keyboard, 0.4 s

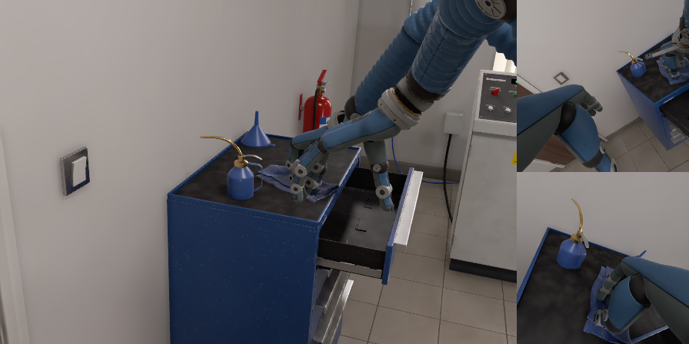R 167 665 1577, -4 100 5, -62 -6 78, 28, tips 26 47 198, 37 101 200, 7 101 200, -22 102 193. L 210 501 1137, 0 100 0, 94 0 -33, 154, tips 26 17 196, 37 -167 198, 7 -168 200, -22 -169 194. Camera 840, 1 37 93, 100 -4 0

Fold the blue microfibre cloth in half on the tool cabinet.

R> a9 r28 w4 i2 q1 l4 z48 thumb 0 -29 -1 index 0 26 0 middle 0 22 0 ring 0 19 1
